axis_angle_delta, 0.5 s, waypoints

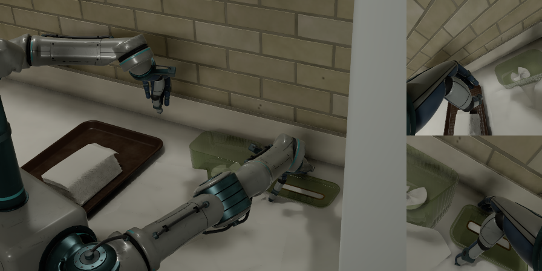R 764 -66 8, -4 24 -97, 98 21 1, 93, tips 16 -21 117, 21 116 111, 4 120 113, -12 121 110, -29 116 87. L 590 186 240, 0 0 -100, -88 -47 0, 22, tips 15 -29 121, 21 -66 123, 4 -66 122, -13 -67 119, -28 -68 108. Camera -380 -960 1079, 59 61 -53, 69 -72 -6

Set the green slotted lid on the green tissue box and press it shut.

right position: 0.0 0.0 -0.2; rotation: -0.75 -0.27 0.61 0.1; thumb: -0.1 -0.9 -0.5; index: 0.0 0.3 -0.2; middle: 0.0 0.2 0.0; ring: 0.0 0.1 -0.1; little: 0.0 0.0 0.0
left position: 0.0 0.0 0.0; gripper: 2.2; thumb: 0.0 0.0 0.0; ring: 0.0 0.0 0.0; little: 0.0 0.0 0.0
